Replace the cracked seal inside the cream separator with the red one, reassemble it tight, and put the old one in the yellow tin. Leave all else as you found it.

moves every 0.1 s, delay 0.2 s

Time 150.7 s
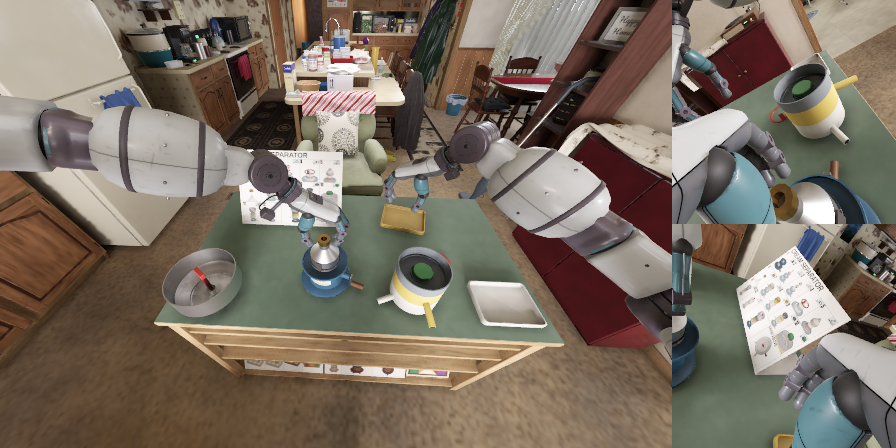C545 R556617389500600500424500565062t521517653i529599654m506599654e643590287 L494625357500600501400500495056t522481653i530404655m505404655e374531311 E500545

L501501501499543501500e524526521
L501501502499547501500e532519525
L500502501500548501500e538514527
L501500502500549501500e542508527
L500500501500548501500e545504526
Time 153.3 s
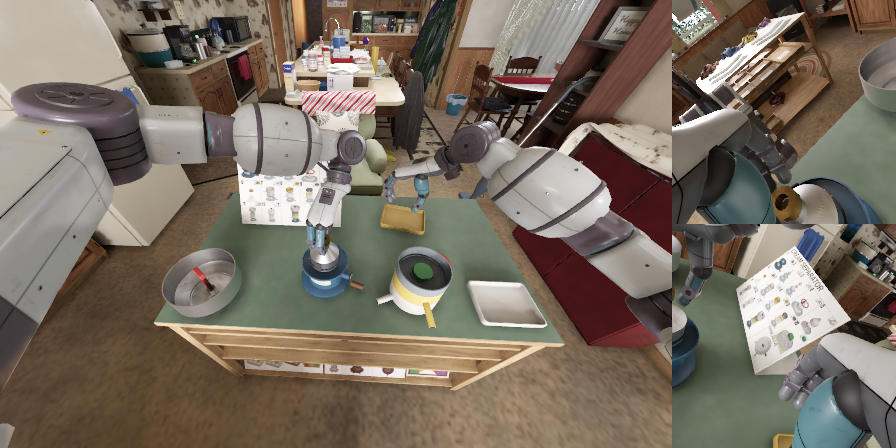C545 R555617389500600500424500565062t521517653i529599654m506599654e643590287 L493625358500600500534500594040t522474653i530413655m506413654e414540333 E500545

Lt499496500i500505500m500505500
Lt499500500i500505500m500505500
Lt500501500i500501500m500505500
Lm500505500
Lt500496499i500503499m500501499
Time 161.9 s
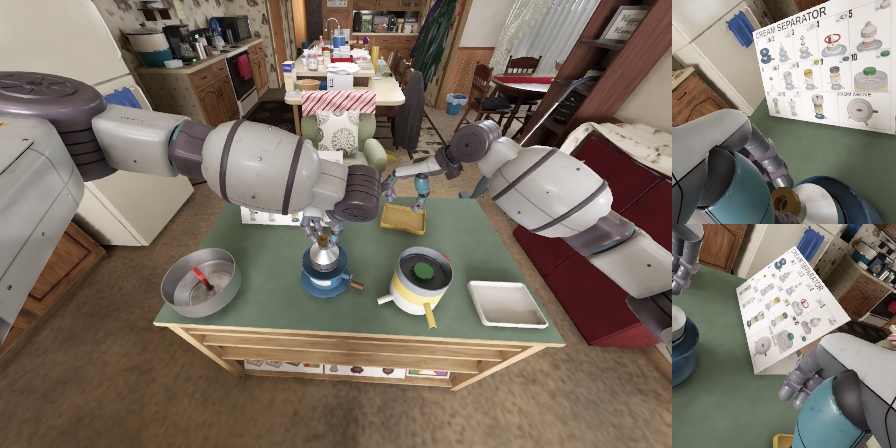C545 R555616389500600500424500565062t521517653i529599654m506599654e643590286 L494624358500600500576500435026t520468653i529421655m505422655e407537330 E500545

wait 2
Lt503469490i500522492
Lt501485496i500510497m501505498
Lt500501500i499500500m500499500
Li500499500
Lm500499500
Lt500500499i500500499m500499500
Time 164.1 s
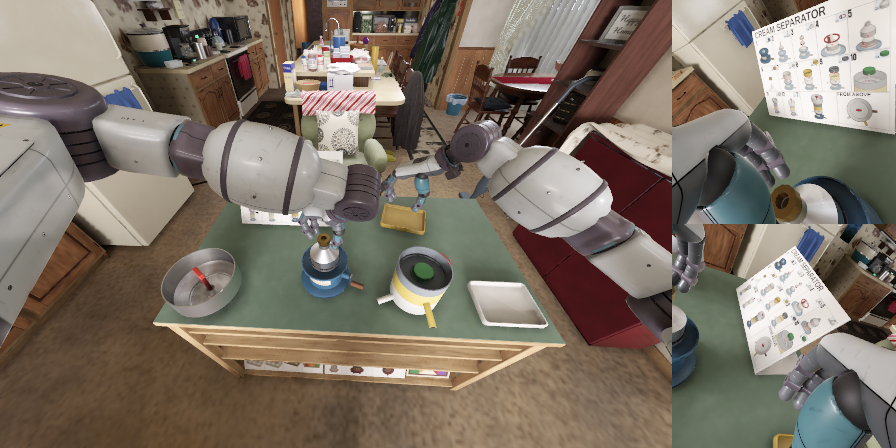C545 R555616389500600500424500565062t521517653i529599654m506599654e643590286 L494624358500600500574500433056t521480653i529404655m505404654e406537330 E500545

L499500499500542500500e464484482
L499499499500548499500e457485477
L499501498500549499500e453492474
L500499499500549498500e453493471
L500498500500548498500e457492470
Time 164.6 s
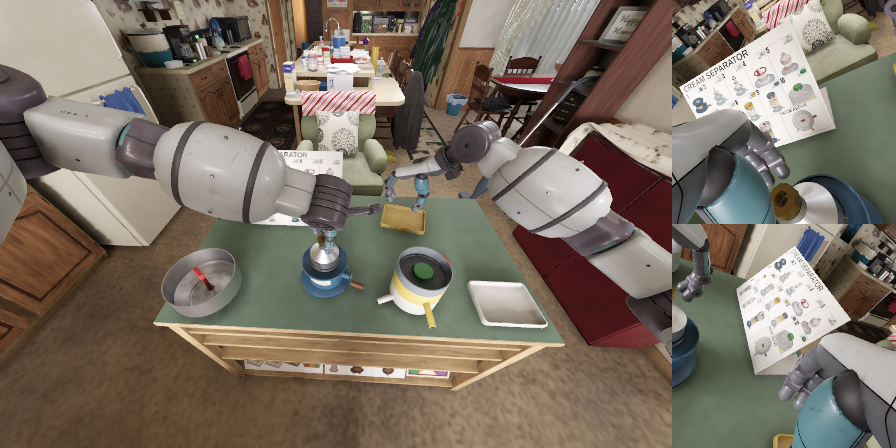C545 R555616388500600500424500565062t521517653i529599654m506599654e643590286 L494624357498600499513499401056t521480653i529404655m505404654e390530322 E500545

L499500499500548498500e463492471
L498499500500546498500e472487476
L498500500500542498500e482483482
L498502499499536498500e494480490
L500497501499533498500e502469494
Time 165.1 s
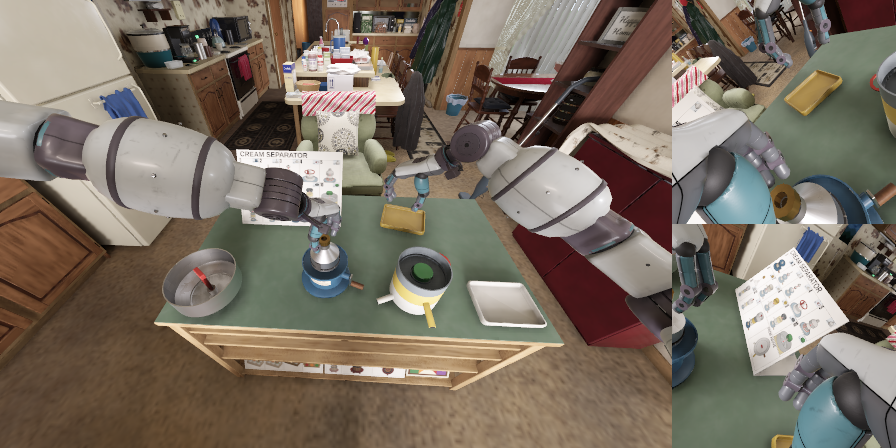C545 R555617389500600500424500565062t521517653i529599654m506599654e643591287 L494626357498600500438499422056t521480653i529404655m505404654e376525311 E500545

L499500499499528499500e515463501
L500497502500523499500e518464503
Re499501500 L500498502500519499500e511483502
L500500501499518499500e496512501
L499502500499518500500e485536500
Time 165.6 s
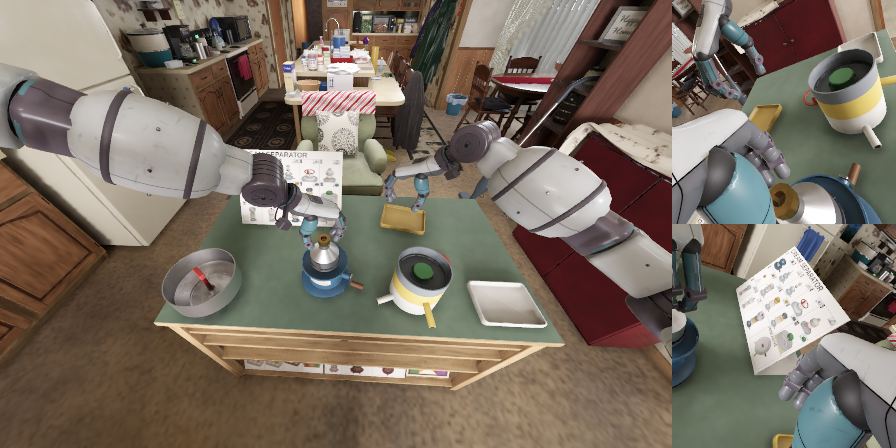C545 R555617390499600501424499565062t521517653i529599654m506599654e642590287 L494625358499600501409500458056t521480653i529404655m505404654e380511311 E500545

L499499501500522500500e479552498
L498499501500527500500e484556500
L498502500499530500500e493549504
L500499501499534499500e505537509
L501500501499540500500e516530516
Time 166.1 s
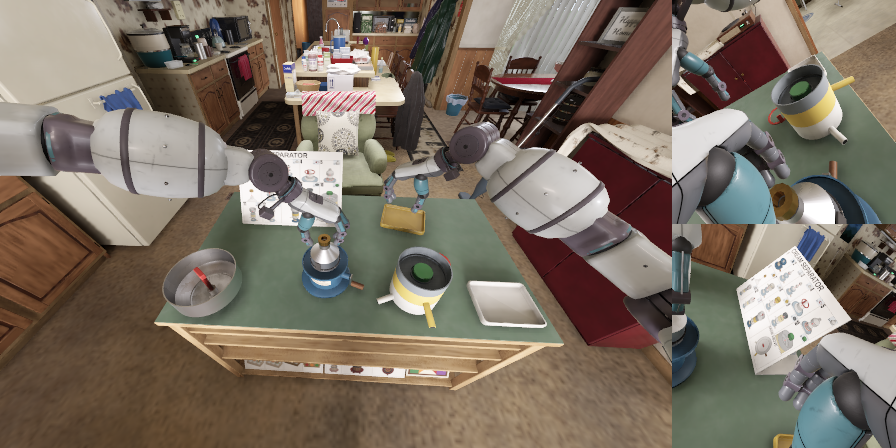C545 R556617389500600500424500565062t521517653i529599654m506599654e643591287 L494625357500600501400500498056t521480653i529404655m505404654e374533311 E500545

L500500501500545500500e525525521
L500501501500547501500e533519525
L500500501500548501500e539511527
L500500501499549502500e544506527
L500500501499549502500e546503526
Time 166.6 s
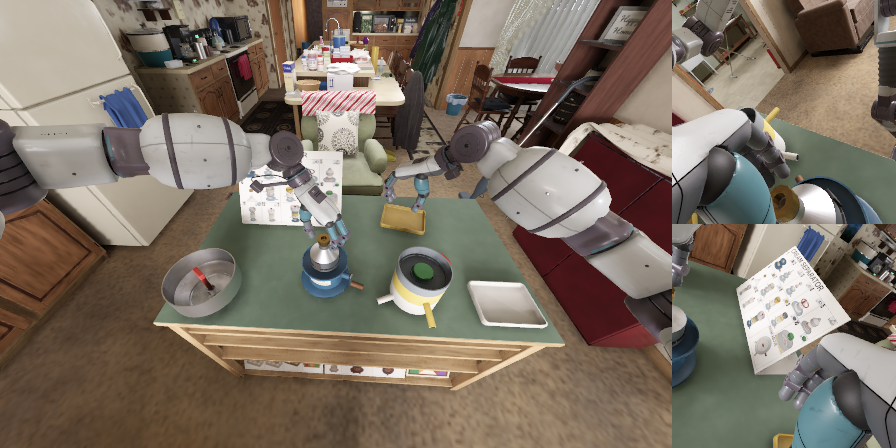C545 R556616389500600500424500565062t521517653i529599654m506599654e643591287 L493624357501600501426500567056t521480653i529404655m505404654e385544320 E500545

L501499502500549502500e547498524
L502501501501549502500e547493522
L501500502501548502500e545486519
L501499501501543502500e539486514
L500501500501535503500e529491510
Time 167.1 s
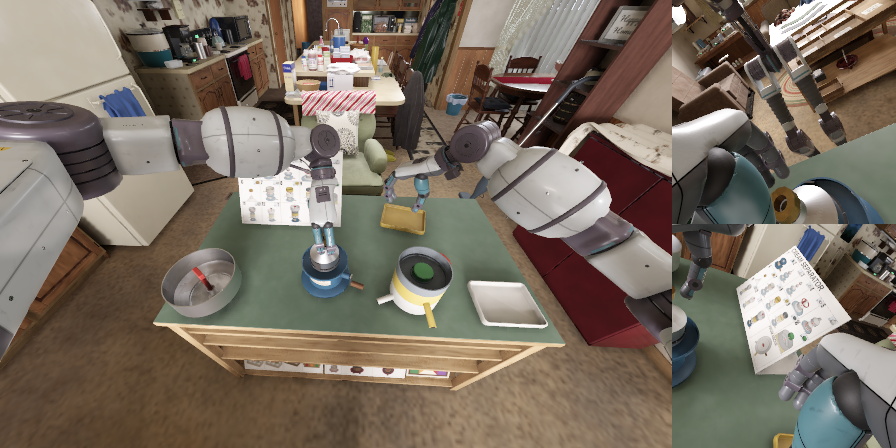C545 R555616389500600500424500565062t521517653i529599654m506599654e642591286 L493624357503600500500500600056t521480653i529404655m505404654e406543330 E500545

L500499500501523503500e519494506
L500501500501511502500e510497504
hold
hold
hold
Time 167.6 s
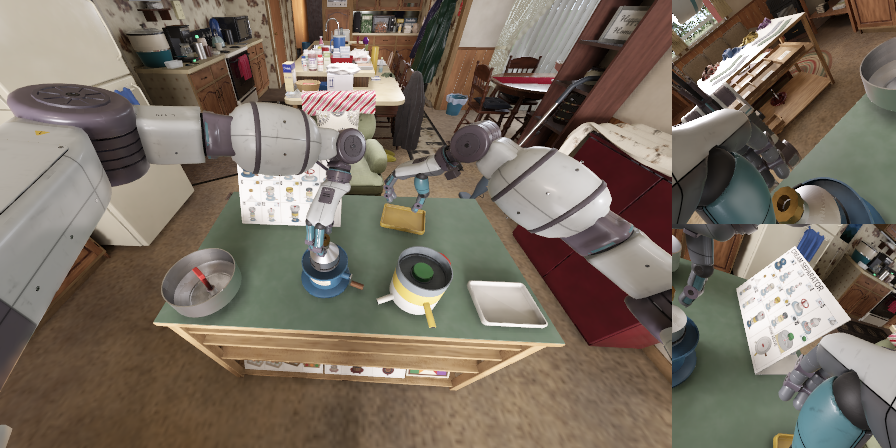C545 R555616389500600500424500565062t521517653i529599654m506599654e642591287 L494624357501600500535500594056t521480653i529404655m505404654e414540333 E500545

hold
hold
Lt500496500i500503500m501503500
Lt500495500i500505500m501505500
hold
Lt500496500i501505500m500505500
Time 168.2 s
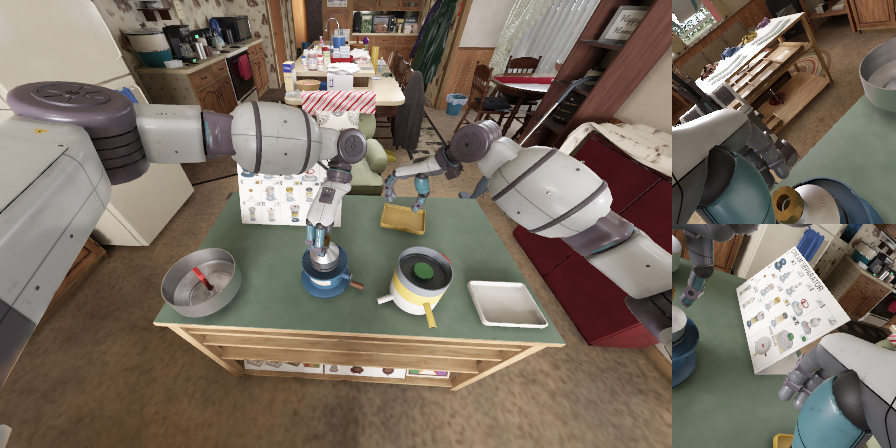C545 R555616389500600500424500565062t521517653i529599654m506599654e642591287 L494624357500600500535500594053t521479653i529405655m506405654e414540333 E500545

Lt500496500i501505500m500504500
Li500505500m500504500
Lt500497500i500505500m500504500
Lt500496500i500505500m500504500
Li500505500m500504500
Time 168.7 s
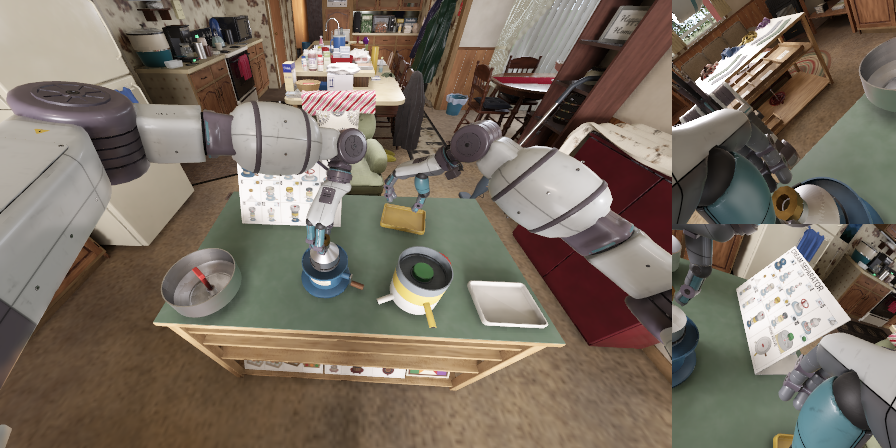C545 R555616389500600500424500565062t521517653i529599654m506599654e643591287 L494624357500600500535500594040t522473653i530413655m506412654e414540333 E500545

Lt500496500i500505500m500504500
Lt500501500i500505500m500504500
Li500505500m500504500
Li500499500m500504500
Li500499500m500504500
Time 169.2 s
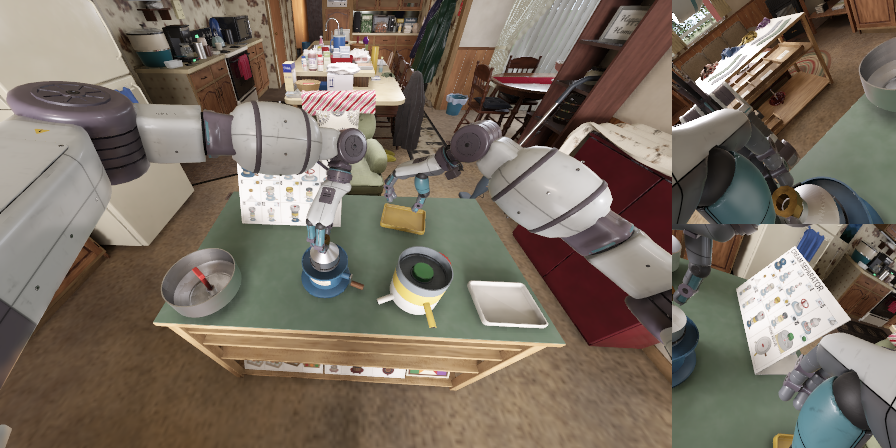C545 R555616389500600500424500565062t521517653i529599654m506599654e643591286 L494624357500600500535500594032t522472653i530419655m506418654e414540333 E500545

Lm500504500
Lm500505500
Lt500492499i500505499m500501499
L500500500500499500500t501484497i500510497m500503498
L499501501500496500500t501482496i499512497m500504498
L499501501500492500500t501480495i499513496m500506497
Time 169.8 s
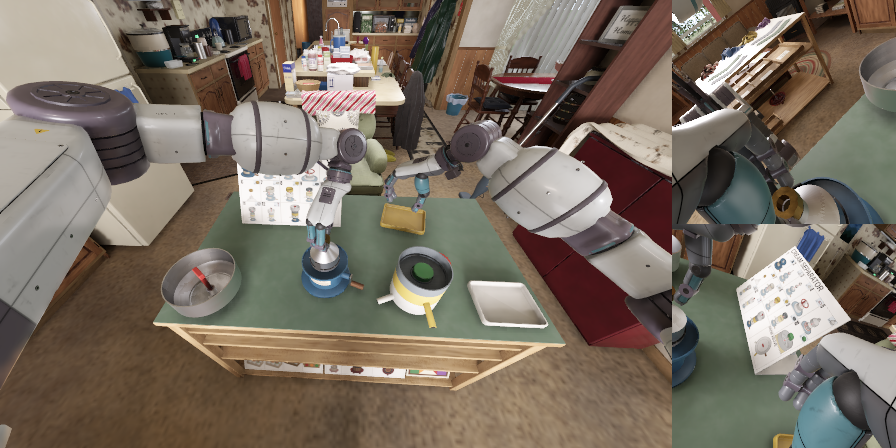C545 R555616389500600500424500565062t521517653i529599654m506599654e643591287 L494624357500600500535500594029t522471653i530420655m506422655e414540333 E500545

L499500500500487500500t502477494i499515495m500507497
L500500499500483500500t503476494i500516495m500508497
L500500499500481500500e488501495
L500500499500480500500e487500495
L500499500500480500500t505472492i499517494m501508497e486500494
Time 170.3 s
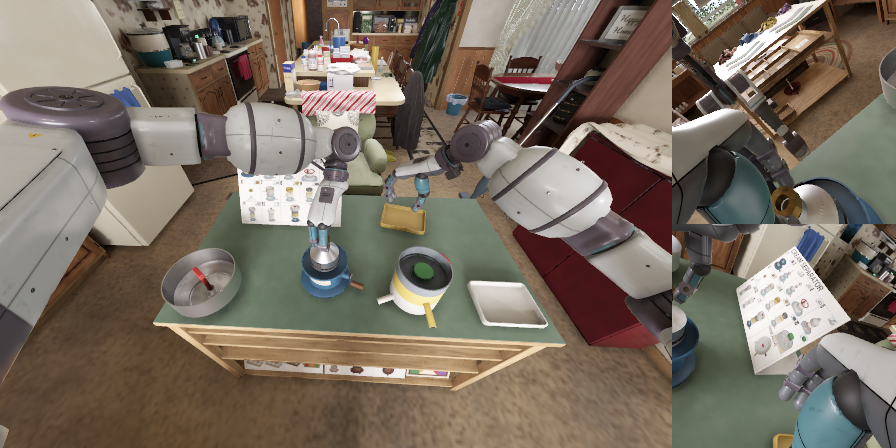C545 R555616389500600500424499565062t521517653i529599654m506599654e643590286 L494624357500600500515500599027t520469653i530422654m506423654e410541332 E500545

L500500499500480499500t505469490i499520493m501510496e484503494
L500499500500481499500t506465489i498521492m501511496e483501493
L500500499500481499500e483502493
L499500499500480500500t505469490i498519493m500509496e482502493
L499499499500480499500t506466488i500522491m501510495e481501492
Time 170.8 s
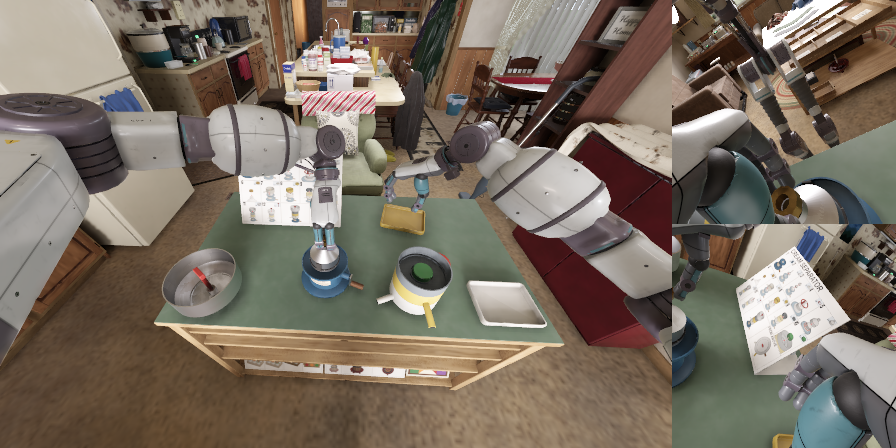C545 R555617389500600500424500565062t521517653i529599654m506599654e642591287 L494625358500600500482500598026t520469653i530422654m506423654e402542329 E500545

L499500499500481499500e481501491
L499499500500481499500i500522492m501510496e482500491
L499499500500480499500e482499491
L500499499500480499500
L500499499500480500500
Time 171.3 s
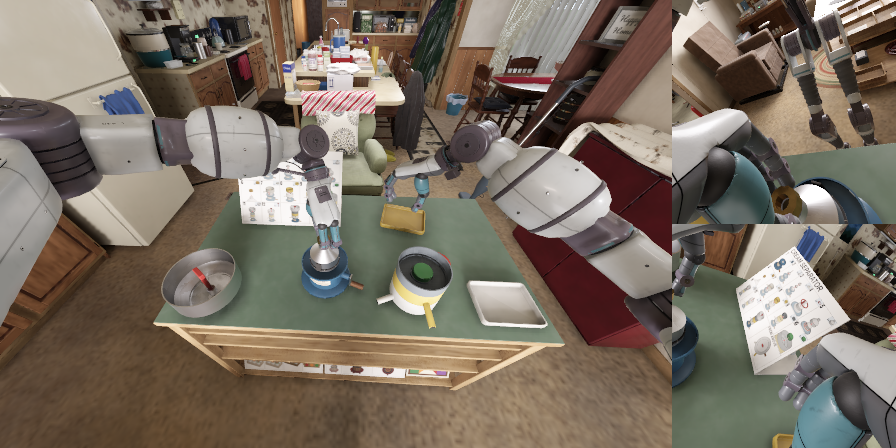C545 R555617389499600500424499565062t521517653i529599654m506599654e642591287 L494625358500600500450500586025t520468653i531422654m506423654e394542325 E500545

L500499499500481500500
L499499499500481499500e482496489
L499499499500481499500e482494488
L499499499500480499500e483494488
L499499499500480500500e484495489
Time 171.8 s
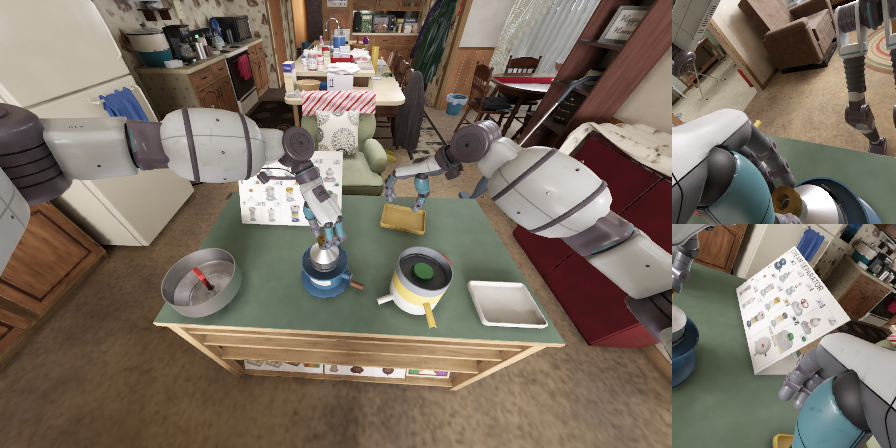C545 R555617389499600500424499565062t521517653i529599654m506599654e642591286 L494624357500600500424500565025t520468653i531422654m506423654e385541320 E500545

L499499499501480500500e484494489
L500499499501481500500e485492489
L499499499501481499500e486490489
L499499499500480499500t507467488
L499499498500480500500
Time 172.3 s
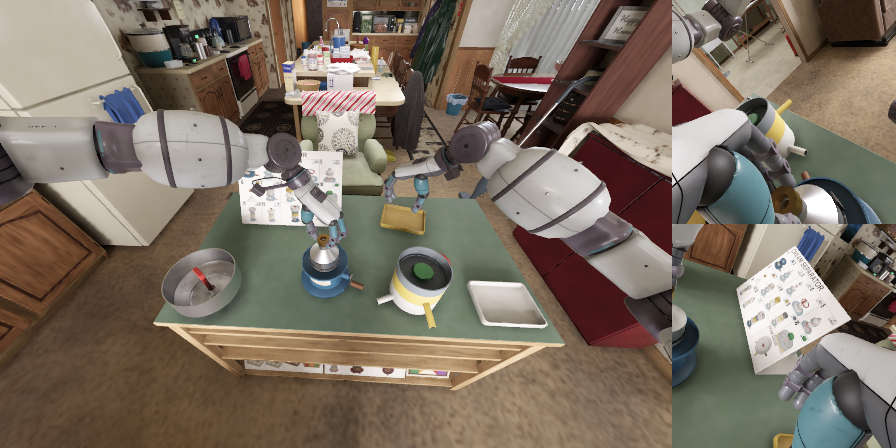C545 R555617389499600500424499565062t521517653i529599654m506599654e642591286 L494625357500600500408500539025t520468653i531421654m506423654e380538316 E500545

L499498498500481500500
L499498498500481500500e493480492
L499499498501480500500
L500499499501480501500
L500499499501481500500
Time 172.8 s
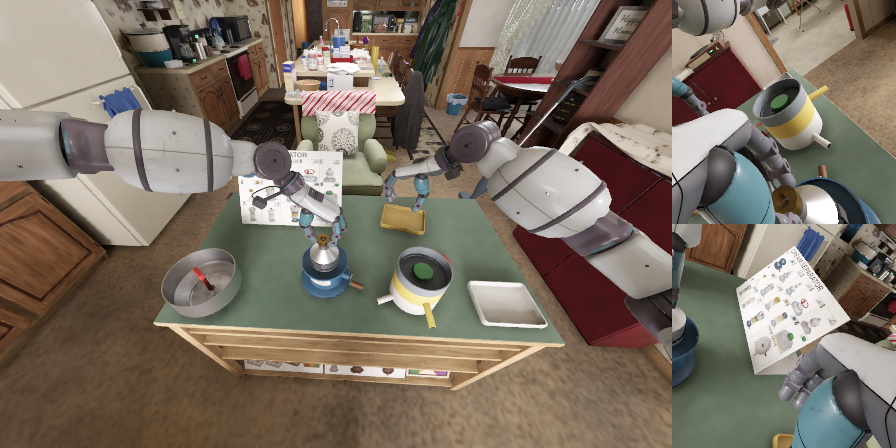C545 R555617389500600500424500565062t521517653i529599654m506599654e643591286 L494624357500600499400500502025t522467652i531421655m506423654e375529311 E500545

L500499499500481500500e502476496
L500500498500481500500e501481496
L500499499500481500500t505468489i498524490e500490497
L500500499501481500500e497499497
L500501499500480501500e494504497
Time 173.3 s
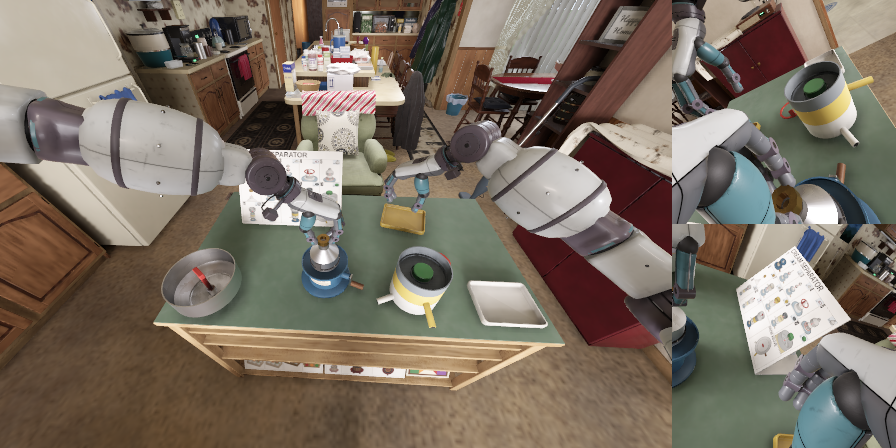C545 R555617389500600500424499565062t521517653i529599654m506599654e642591287 L494625357500600500405500469025t522467652i531421655m506423654e375520310 E500545

L500498500501480501500e496505498
L500499501501480500500e496509499
L500502499500481500500
L500498501501481500500
L501499501501481500500
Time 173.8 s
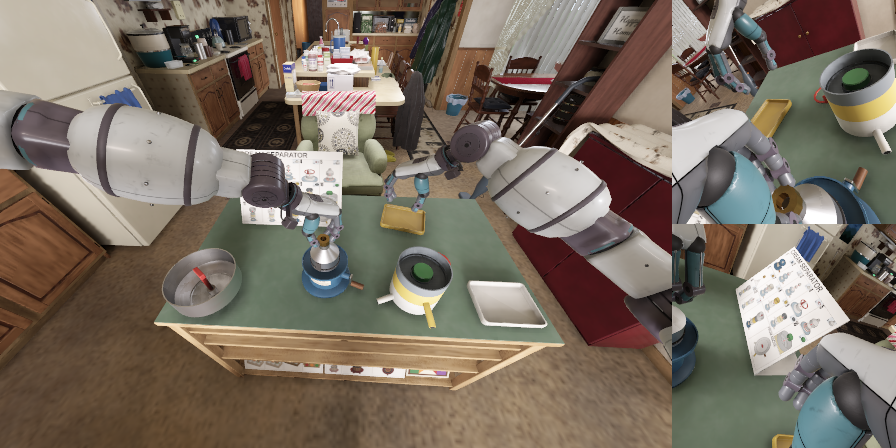C545 R555617389500600500424500565062t521517653i529599654m506599654e643591287 L494624357500600499421500438025t523468652i531421654m506423654e373523309 E500545

L501501500501480500500
L501500501501480501500e505509506
L501500501500481501500e508506507
L501499501500481500500e510504508
L501502499500481500500
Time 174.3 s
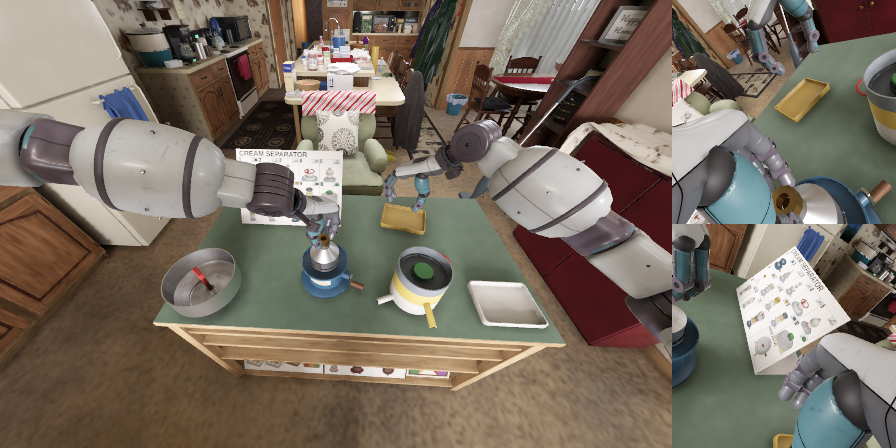C545 R555617389500600500424500565062t521517653i529599654m506599654e642590287 L494624358500600500447500415025t523468652i531421654m506423654e374530311 E500545

L501501499501481501500
L501498500501481501500
L501499500500480501500e516502512
L500500500500480501500e517501513
L501500500500481501500e519500513
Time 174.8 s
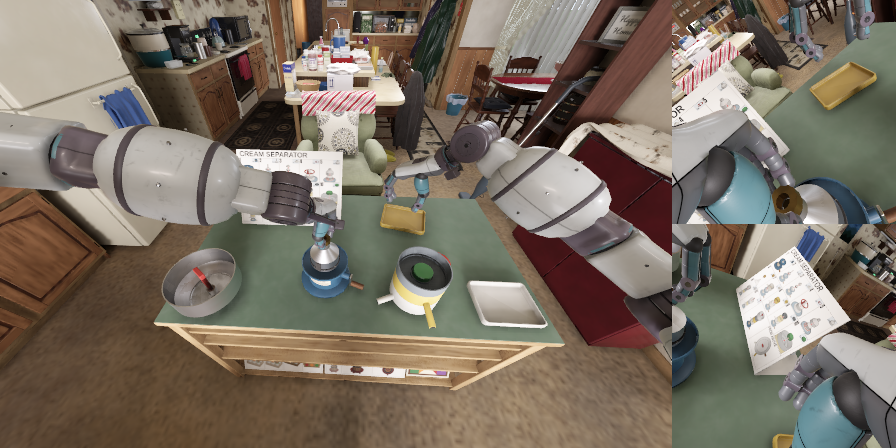C545 R555617389500600500424500565062t521517653i529599654m506599654e642591287 L495624358500600500474500403025t523468652i531421654m506423654e378533314 E500545

L500501500500481501500e518503513
L501498501500481501500t503467489i498524491e519500512
L500501499500481501500e520503513
L501499500500481501500e520502512
L500501499499480501500e520504512
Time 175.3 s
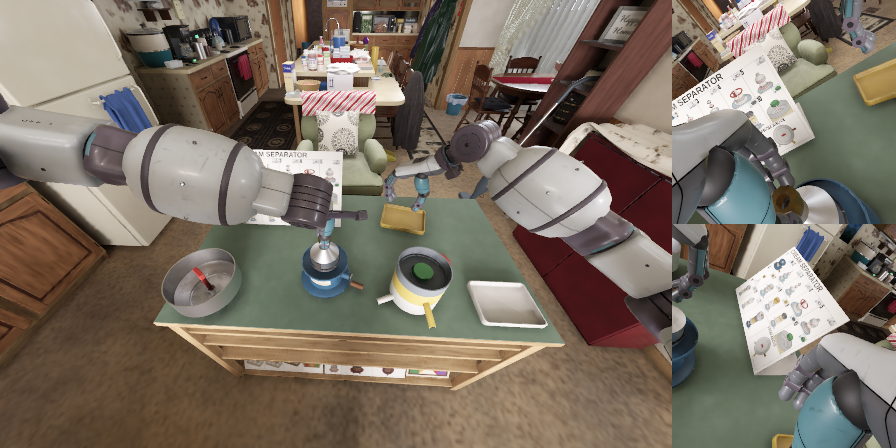C545 R555617389500600500424500565062t521517653i529599654m506599654e642591287 L494624358501600500511500401025t523468653i531421654m506423654e388534321 E500545

L501499500500480501500e521501512
L500501500500481501500e523496512
L501500500500481501500e523495511
L500498501499481501500e521497509
L501499500499481501500e519503509
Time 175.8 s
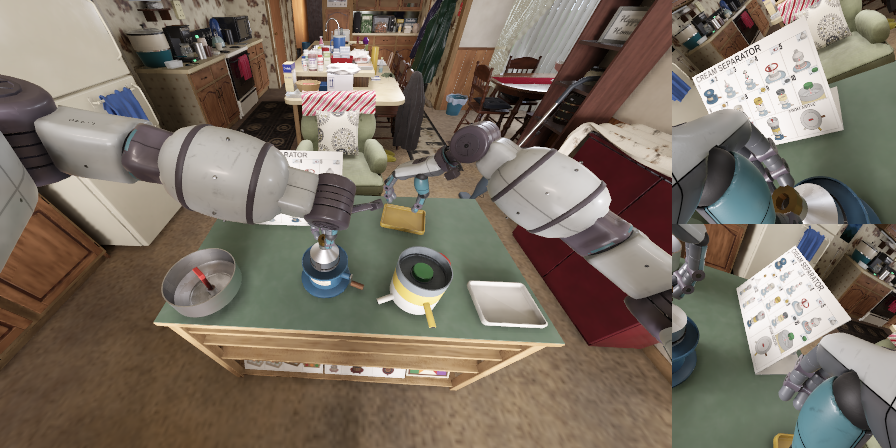C545 R555617389500600500424500565062t521517653i529599654m506599654e642590286 L494623358501600501544500410025t523468653i530421654m506423654e398534326 E500545

L500501500499481501500e518507509
L500500501500481501500e516507508
L500499501500484501500e513505506
L500499500500488501500e510503504
hold
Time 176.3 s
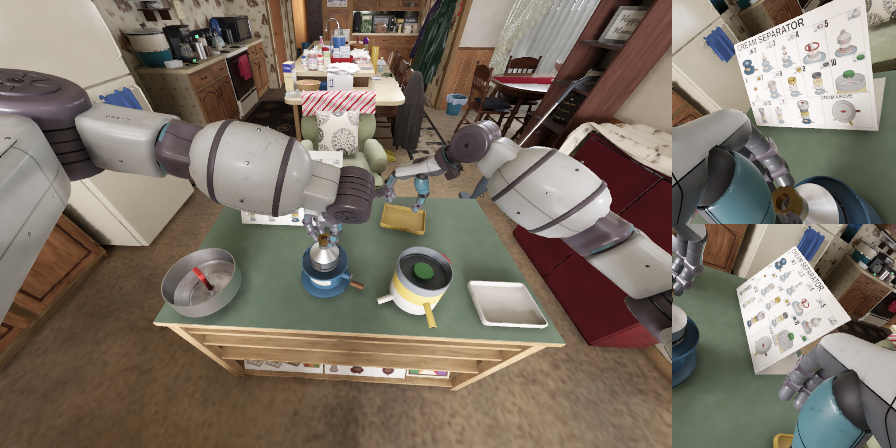C545 R555616389500600500424500565062t521517653i529599654m506599654e642590286 L495623358500600500571500430025t523468653i530421654m506423654e405536330 E500545

L500500500500498500500
Lt502467489
hold
hold
L500498499t503471491i499521493m501509497
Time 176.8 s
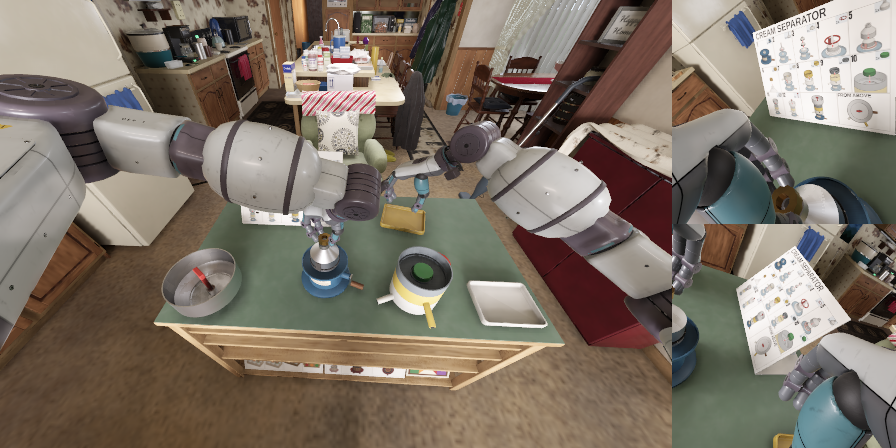C545 R555617389500600500424500565062t521517653i529599654m506599654e642591287 L494624358500600500576500435025t522468653i530421654m506423654e407537331 E500545

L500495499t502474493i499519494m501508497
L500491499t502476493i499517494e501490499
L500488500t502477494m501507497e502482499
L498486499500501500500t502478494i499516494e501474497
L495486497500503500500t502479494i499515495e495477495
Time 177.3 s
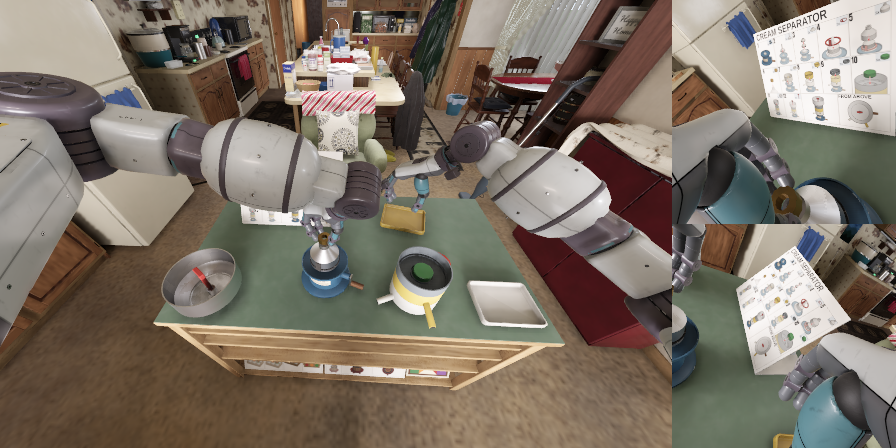C545 R555617389500600500424500565062t521517653i529599654m506599654e643591287 L494622358500600500576500435026t521468653i530421654m506423654e407534330 E500545

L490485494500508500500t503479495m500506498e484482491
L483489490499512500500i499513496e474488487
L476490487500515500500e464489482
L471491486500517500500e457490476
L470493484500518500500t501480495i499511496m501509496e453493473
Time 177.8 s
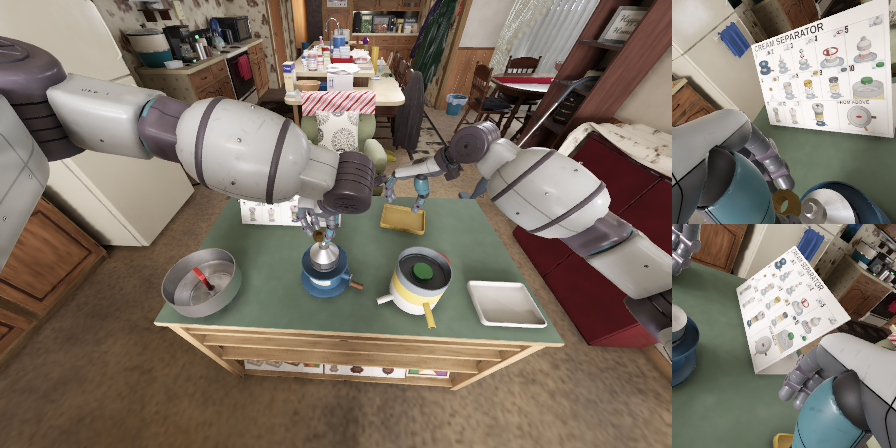C545 R555617389499600500424499565062t521517653i529599654m506599654e642591287 L489615355500600500568500426026t522469653i530423654m506421655e398525325 E500545

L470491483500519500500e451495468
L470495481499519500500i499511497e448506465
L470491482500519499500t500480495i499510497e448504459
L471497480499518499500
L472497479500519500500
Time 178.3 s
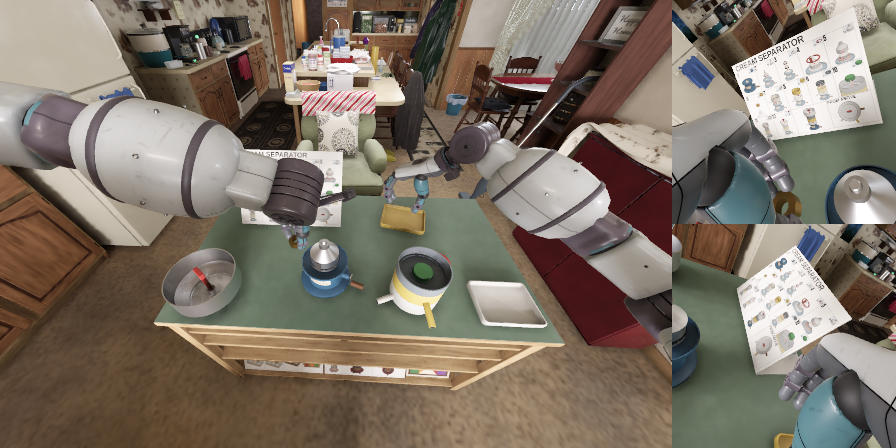C545 R555617390499600501424499565062t521517653i529599654m506599654e642591287 L475611348499600500541501409026t522469653i530423654m506421655e373525310 E500545

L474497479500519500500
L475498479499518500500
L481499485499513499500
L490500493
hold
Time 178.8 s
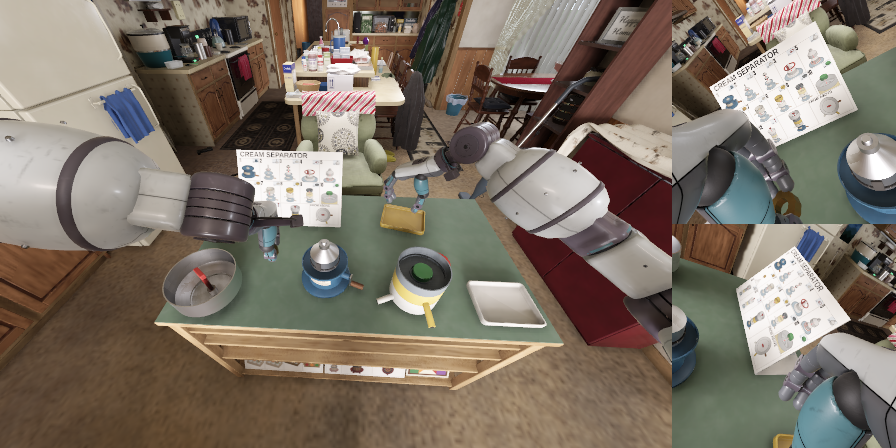C545 R555618389499600500424499565062t521517653i529599654m506599654e642591287 L461610337499600500510500400026t522469653i529423654m506421655e352528288 E500545

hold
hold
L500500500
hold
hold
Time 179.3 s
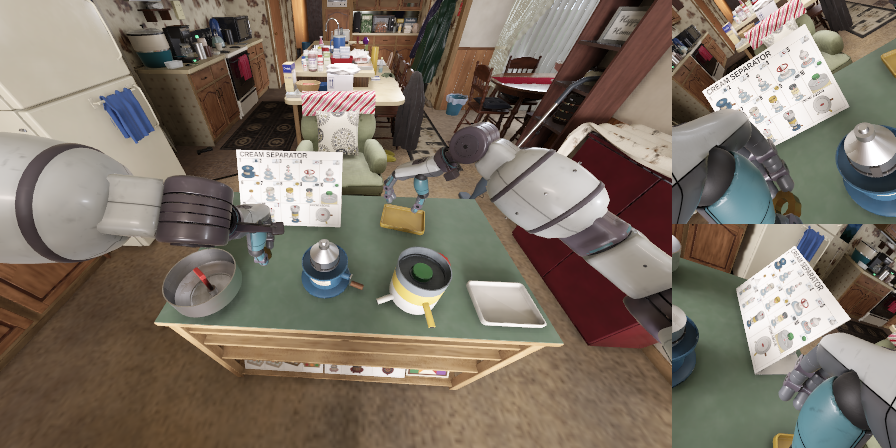C545 R555618389499600500424500565062t521517653i529599654m506599654e642591287 L460611336500600500507500400026t522469653i529423654m506421655e351529286 E500545

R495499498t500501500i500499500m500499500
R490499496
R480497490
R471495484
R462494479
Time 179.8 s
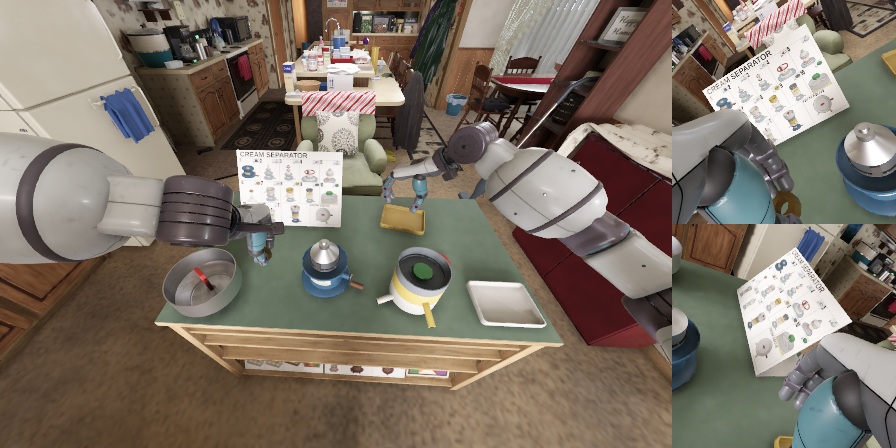C545 R553617388500600500424500565061t521518653i529599654m506598654e641591287 L460611336500600500507500400026t522469653i529423654m506421655e351529286 E500545

R457495478
R454495478
R454494478 Lt499480495i500510497m501510496
R455494478
R456496478
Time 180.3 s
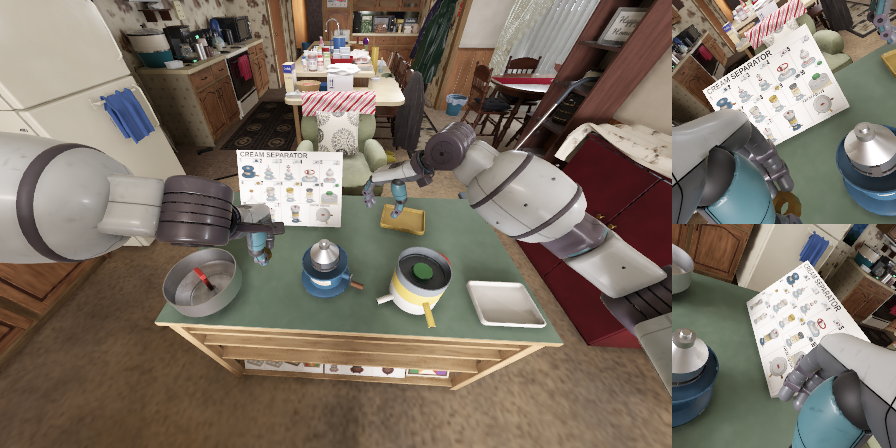C545 R533614378500600500424500565060t521518653i529598654m506598654e635595293 L460611336500600500507500400026t522469653i529423654m506421655e351529286 E500545

R455497479
R453497479
R454501480e475508519 L500500500500501500500
R458506480 Le501497500
R463511480
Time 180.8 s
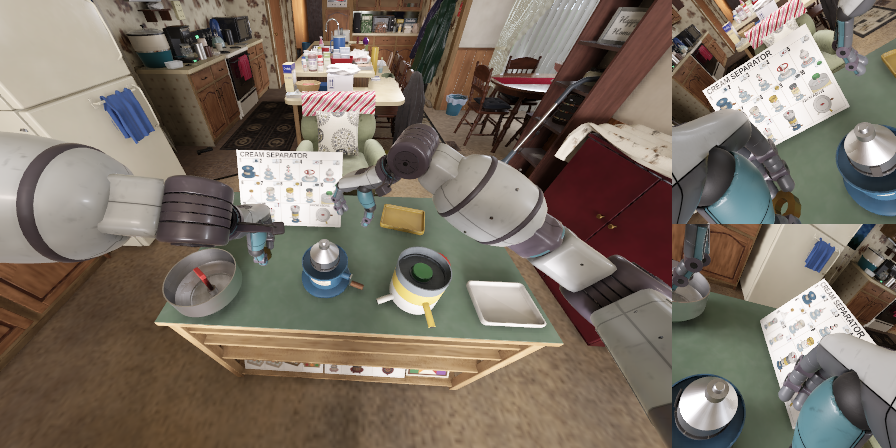C545 R510613368500600500424500565060t521518653i529598654m506598654e623599302 L460611336500600500507500400026t521469653i530424654m506421655e351529286 E500545

R467511482
R476511486
R485508491
R493504496
R498502498
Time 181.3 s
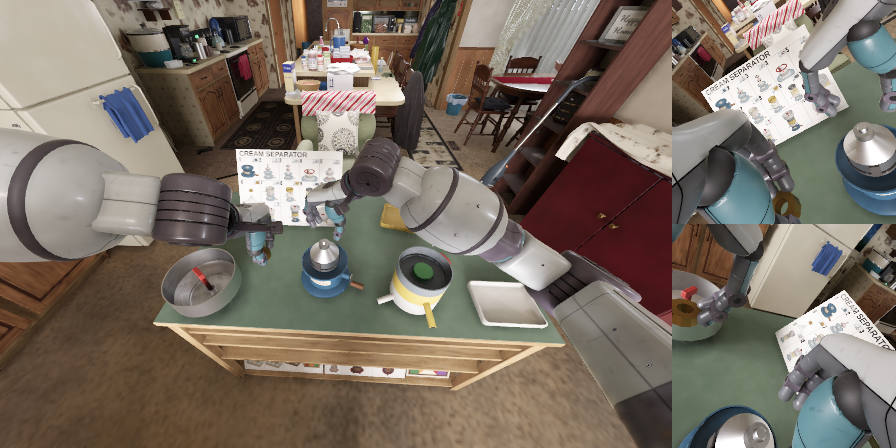C545 R494616359500600500424500565060t521518653i529598654m506598654e614603305 L460610336500600499506499400026t521469653i530424654m506421655e351527286 E500545

hold
hold
hold
R500502500
R500505500 Lt502480495i499509498
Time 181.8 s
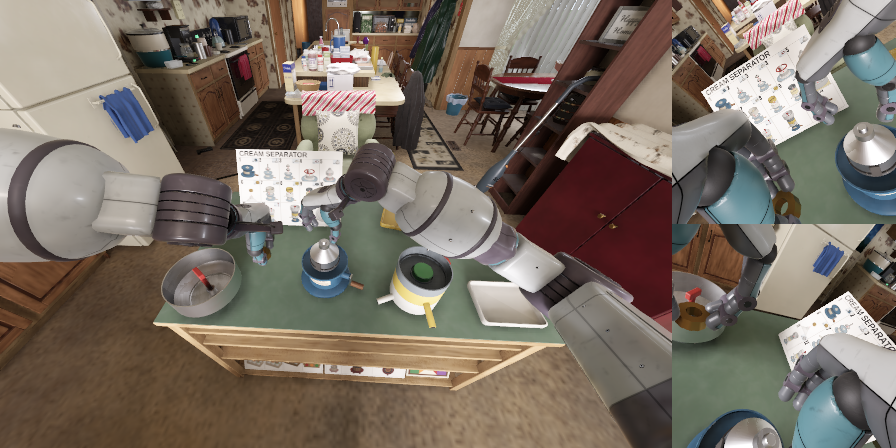C545 R493617358500600500424499565060t521518653i529598654m506598654e614604305 L460610336500600500506500400026t521469653i530424654m506421655e351527286 E500545

R501509500
R501513500
R501516500
R501517499
R500517499
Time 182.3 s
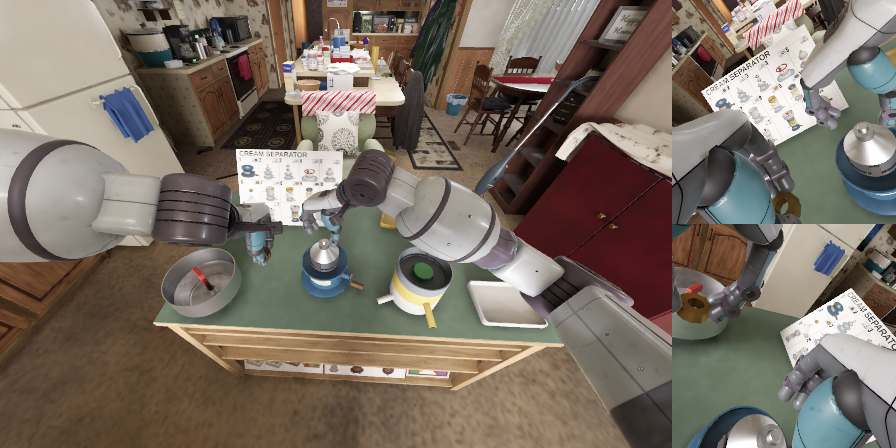C545 R493622358500600500424500565060t521518653i529598654m506598654e614606303 L460610336500600499506499400027t521469653i530423654m506421655e351527285 E500545

R500516498
R500512499
R501507500
R500503500
hold
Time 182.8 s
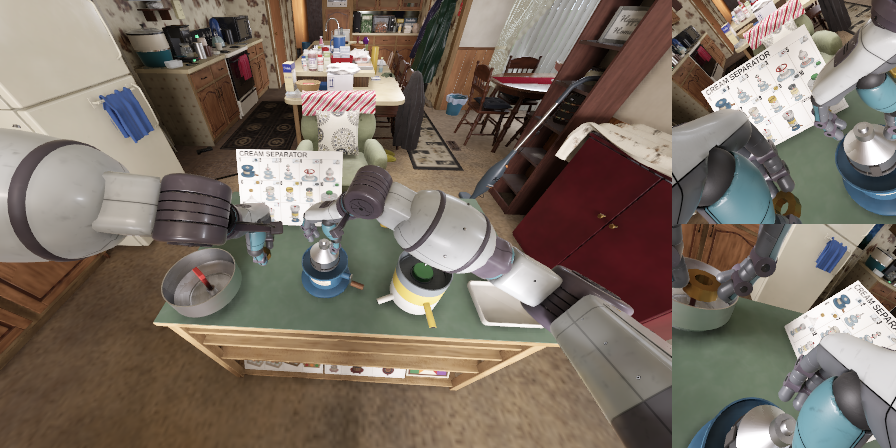C545 R493629357500600500424500565060t521518653i529598654m506598654e615609300 L460610336500600499506499400027t521469653i530423654m506421655e351527285 E500545

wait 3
Rt500502500i500498500m500499500
Rt500505500i500495500m500495500
hold
Rt500504500i500495500m500495500
Rt500504500i500495500m500496500
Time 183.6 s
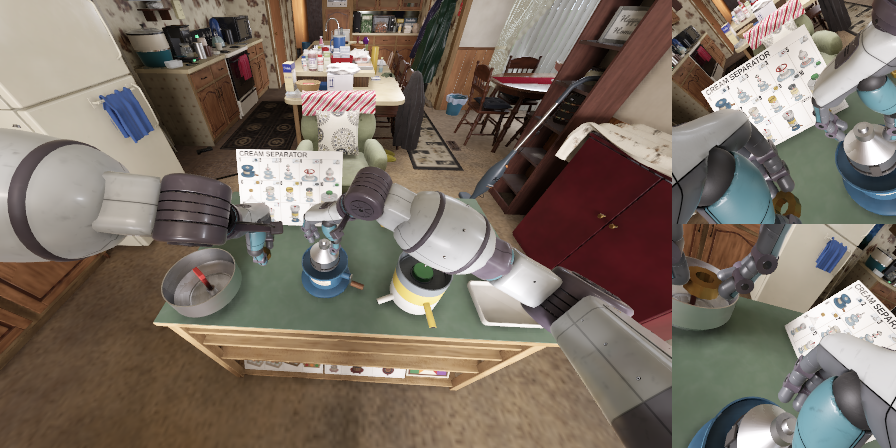C545 R493629357500600500424500565053t521521653i529595654m506594654e615609300 L460610336500600499506499400027t521469653i530423654m506421655e351527285 E500545

Rt500504500i500495500m500496500
Rt500504500i501495500m500496500
Rt500504500i501495500m500496500
Rt500504500i500495500m500496500
Rt500504500i500496500m500496500
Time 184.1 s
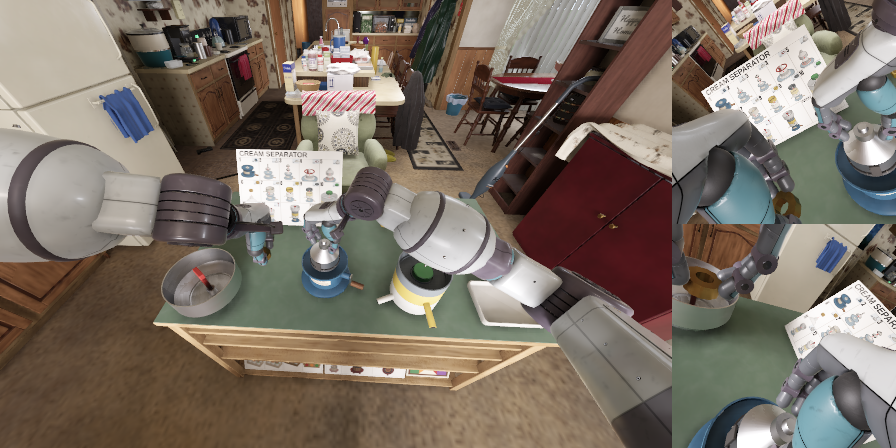C545 R493629357500600500424500565041t522527653i530587654m506588654e615609300 L460610336500600499506499400027t521469653i530423654m506421655e351527285 E500545

Rt500504500i500495500m500496500
Rt500504500i500495500m500496500
Rt500505500i500495500m500496500
Rt500505500i500495500m500496500
Rt499500500i500495500m500496500
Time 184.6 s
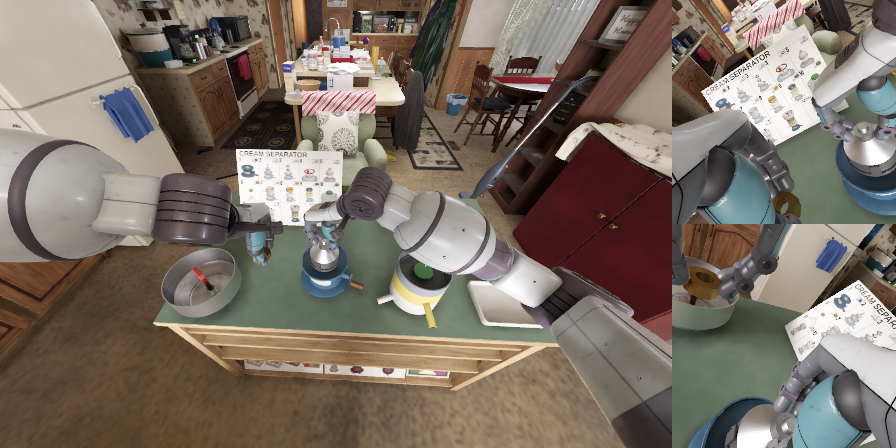C545 R493629357500600500424500565029t522532653i530580655m506582654e615609300 L460610336500600499506499400027t521469653i530423654m506421655e351527285 E500545

Ri499500500m500496500
Rt500506499i500497499m500499500
Rt501517496i500492497m500498499
Rt502520495i500490497m500497498
Rm500496498
Ri499489497m500494498
hold
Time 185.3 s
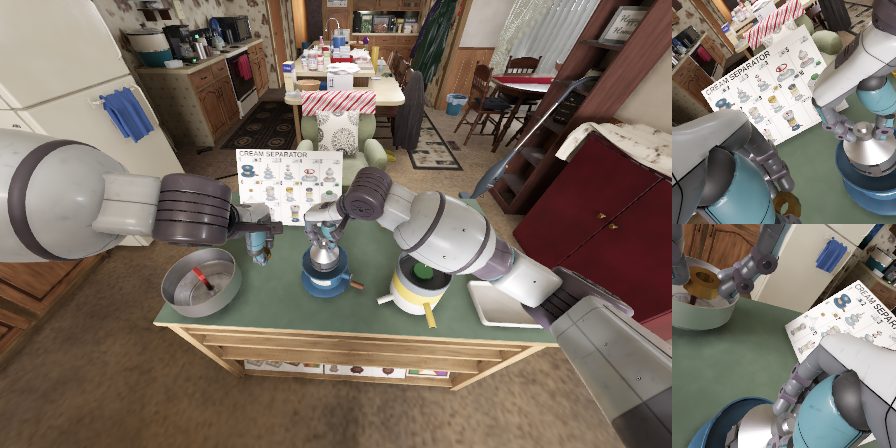C545 R493629357500600500424499565023t522535653i530577654m506580654e615609300 L460610336500600499506499400027t521469653i530423654m506421655e351527286 E500545

hold
R501499501
R501497501
R501494501
R500492501t501518495i500489496
R500489501
R501487501
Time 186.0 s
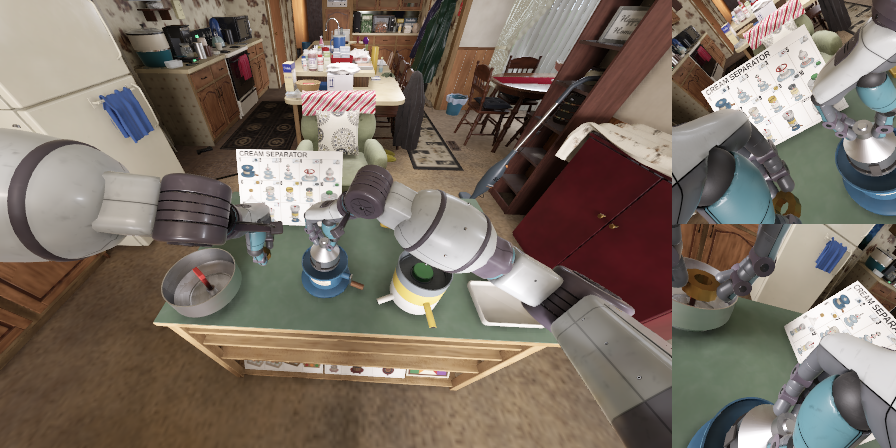C545 R493627358500600500424500565023t522535653i530577655m506580654e615608301 L460610336500600500506500400027t521469653i530423654m506421655e351527285 E500545

R501486500t502521494i499488496m501493497 Lt501480495i500508497m501511495
R501487499t502523493i499486496m501492497e501491505
R500489499
R499490500i500486495
R499493500
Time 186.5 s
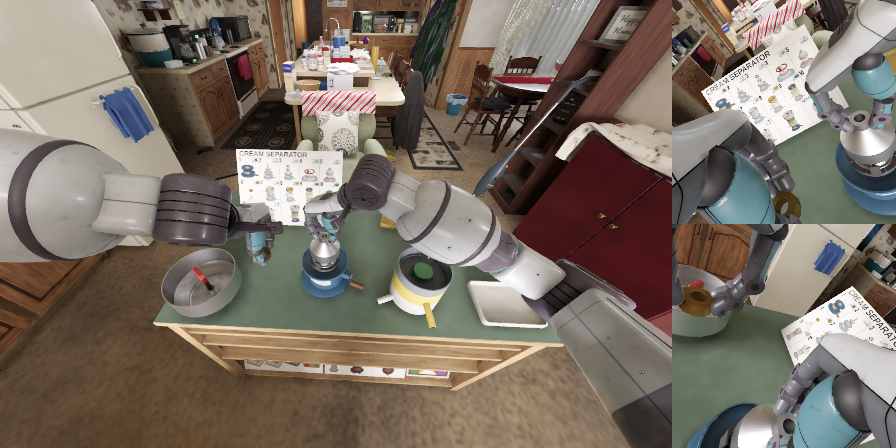C545 R494621358500600500424499565022t521536653i530576654m506580654e615605303 L460610336500600500506500400027t521469653i530424654m506421655e351527286 E500545

R500494500
hold
hold
hold
R500497500
R500493500
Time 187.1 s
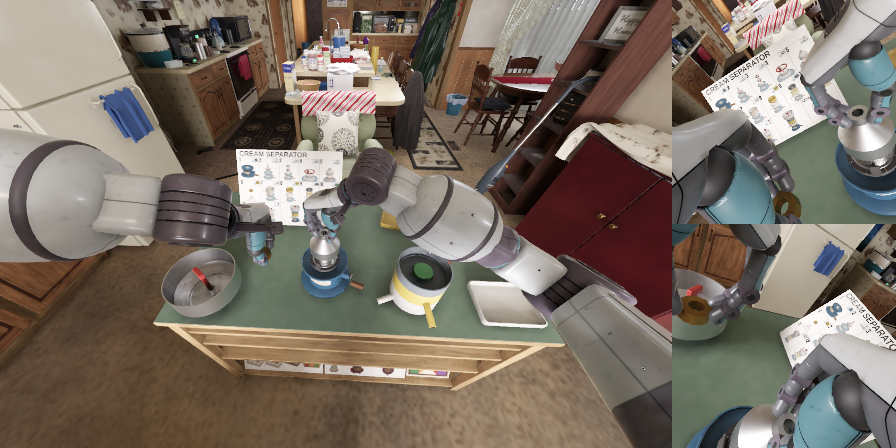C545 R494619357500600500424499565021t521536653i531575654m506580654e615604304 L460610336500600499506499400027t521469653i530424654m506421655e351527286 E500545

R499485500
R500479500
R500474501
R502473502t504523493m500491497
R505475506
